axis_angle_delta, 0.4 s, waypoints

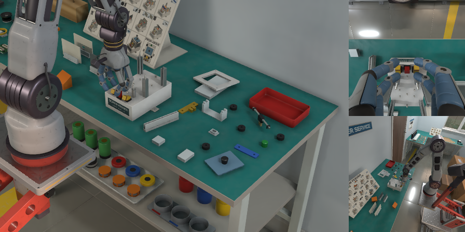R 639 33 112, 0 0 -100, -1 100 0, 30, tips 18 -23 147, 18 23 146, -18 23 146, -18 -23 146. Base. Camera -389 -1053 1100, 62 51 -59, 64 -76 2

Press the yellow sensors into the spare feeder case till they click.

position: 0.2 0.1 -0.5; rotation: 0.00 0.00 -1.00 1.5; gripper: 1.5; thumb: 0.0 0.9 -0.3; index: 0.0 -1.3 -0.4; middle: 0.0 -1.2 -0.4; ring: 0.0 1.3 -0.4
base: 0.0 0.0 0.0
